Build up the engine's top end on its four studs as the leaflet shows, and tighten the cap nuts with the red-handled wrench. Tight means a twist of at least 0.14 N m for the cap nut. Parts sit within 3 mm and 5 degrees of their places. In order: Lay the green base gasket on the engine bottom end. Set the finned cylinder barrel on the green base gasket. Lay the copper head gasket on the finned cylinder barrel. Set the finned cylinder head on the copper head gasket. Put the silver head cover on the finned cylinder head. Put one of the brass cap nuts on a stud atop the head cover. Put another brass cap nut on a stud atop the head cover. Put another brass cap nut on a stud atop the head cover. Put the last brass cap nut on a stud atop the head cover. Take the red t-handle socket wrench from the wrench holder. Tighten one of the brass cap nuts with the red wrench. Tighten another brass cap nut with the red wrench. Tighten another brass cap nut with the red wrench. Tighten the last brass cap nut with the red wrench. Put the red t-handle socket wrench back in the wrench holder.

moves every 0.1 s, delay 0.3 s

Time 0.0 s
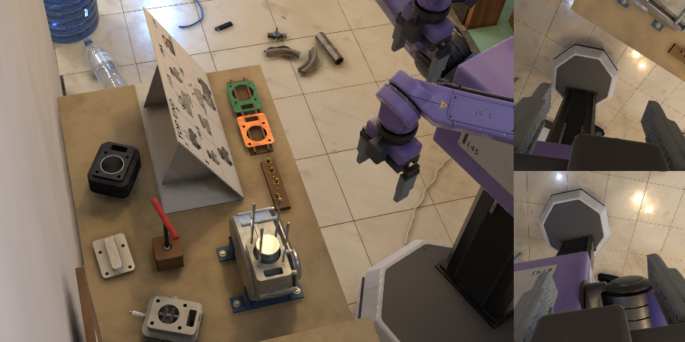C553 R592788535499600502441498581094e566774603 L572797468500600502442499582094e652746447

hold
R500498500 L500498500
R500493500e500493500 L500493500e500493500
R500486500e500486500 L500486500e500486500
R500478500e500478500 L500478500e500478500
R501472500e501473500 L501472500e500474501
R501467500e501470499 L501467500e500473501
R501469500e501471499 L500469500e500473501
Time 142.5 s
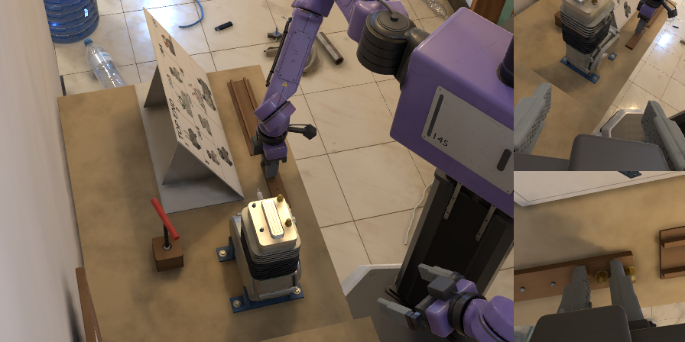C553 R525893543500600503472497596020e553781597 L576808417448560561576500565094e689763379

hold
R500501501
R501502502500500500497
hold
R501501501500500500497
hold
R500500500500500500497
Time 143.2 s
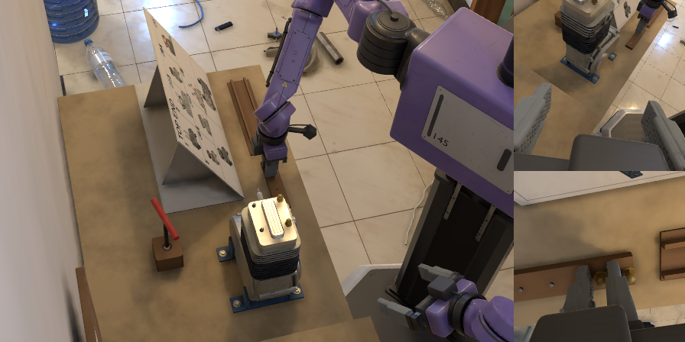C553 R525893544500600503471498596017e553782597 L576808417448560561576500565094e689763379

hold
R500500500500500500497
hold
hold
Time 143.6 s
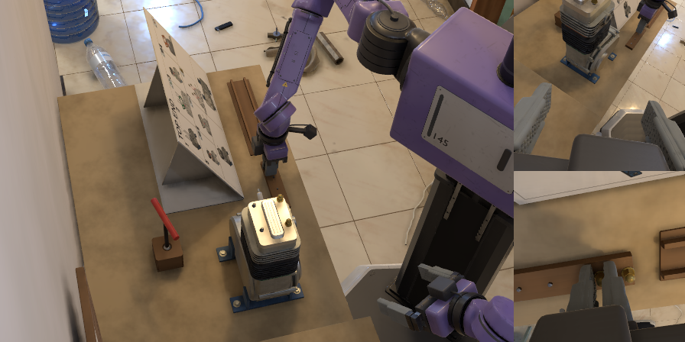C553 R525893544500600503471498596011e553782597 L576808417448560561576500565094e689763379

hold
R500493500
R499485501
R496471500e513485505
R491461499 Le501501500
R485454497
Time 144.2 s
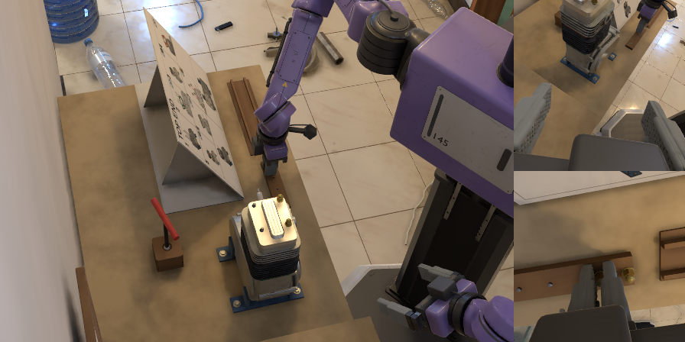C553 R525892544500600503471498596009e554780598 L576808417448560561576500565094e689763379

R479452495
R474451492
R471452489
R469454487
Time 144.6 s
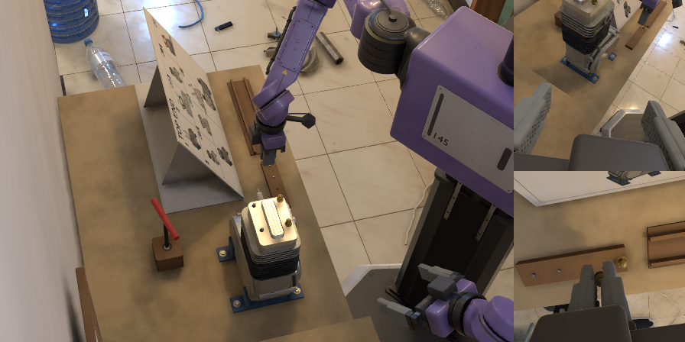C553 R522879544500600502471498596009e558774600 L577808417448560561576500565094e689763379

R468455485500500500500
R469455484
R471455482
R476454477
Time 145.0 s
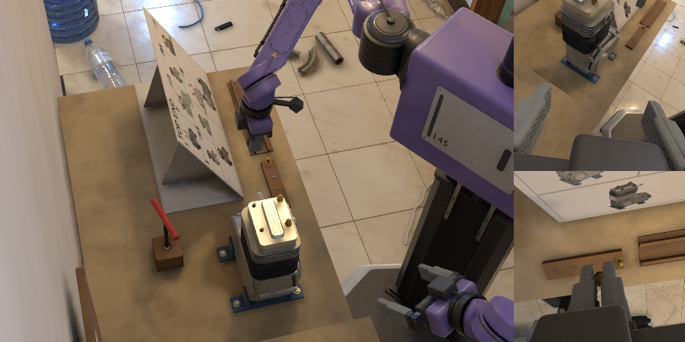C553 R512863540500600503471498596009e556771599 L576808417448560561576500565094e689763379

R482454472
R490455467
R497456464
R502455462500501500500
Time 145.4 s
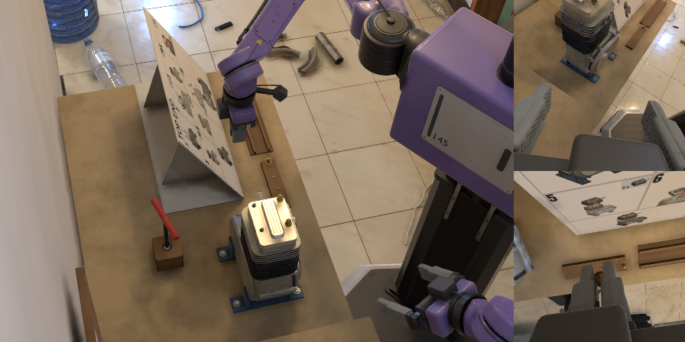C553 R503848533500600503471497596009e549770597 L576808417448560561576500565094e689763379

R505454460
R506455458
R506457457
R506462454
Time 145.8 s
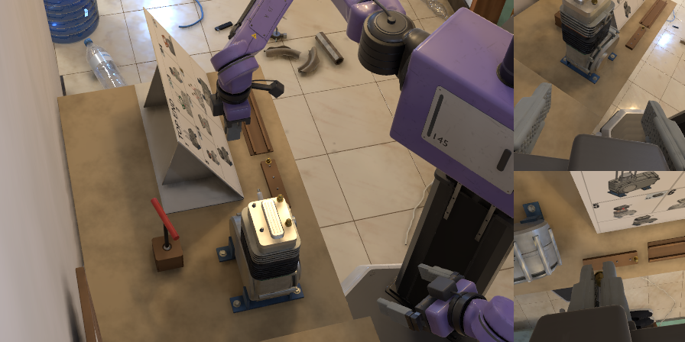C553 R503833521500600503472497596009e540771593 L576808417448560561576500565094e689763379

R507467451
R508474448
R509479447
R511484447
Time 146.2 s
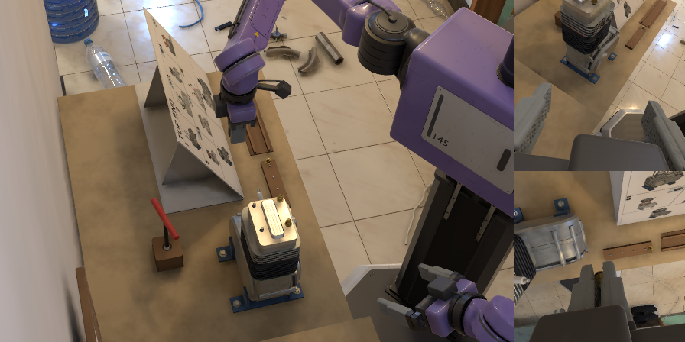C553 R505819507500600503472497596009e527770584 L576808417448560561576500565094e689763379

R513488448
R515492447
R515496446
R513503445
